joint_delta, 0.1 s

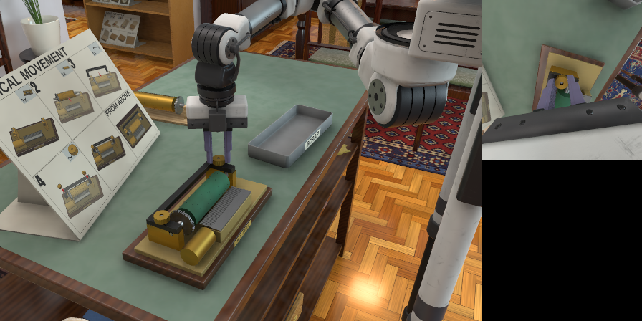R joints 51 108 -84 135 -73 82 144, 553 107 934, 0 0 -100, -87 -50 0, 24. Torso joints 605. Base. Camera 172 767 1391, 38 -76 -52, -89 -45 0

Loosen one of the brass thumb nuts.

R495462517500484539227476 T499 B500500500
